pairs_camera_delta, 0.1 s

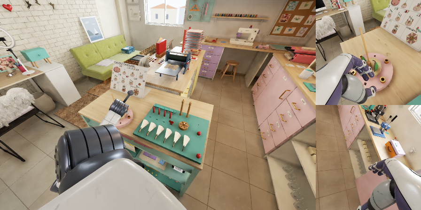R 446 151 276, 0 74 67, 93 -25 28, 96, tips 15 -12 123, 21 106 124, 4 106 125, -13 107 122, -28 104 102. L -219 42 767, 23 41 88, 83 39 -40, 19, tips 15 -30 124, 24 -64 126, 6 -64 125, -10 -40 66, -22 -39 60. Head 51 42. Camera 720, 0 -74 -67

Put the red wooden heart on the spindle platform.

R: position x=+0 y=+0 z=+0 | L: position x=+69 y=+8 z=-11 rotation rx=-0.3 ry=+13.4 rz=+11.4 grip=-1 thumb thumb_x=+0 thumb_y=+0 thumb_z=+0 ring ring_x=+0 ring_y=+0 ring_z=+0 little little_x=+1 little_y=+0 little_z=-1
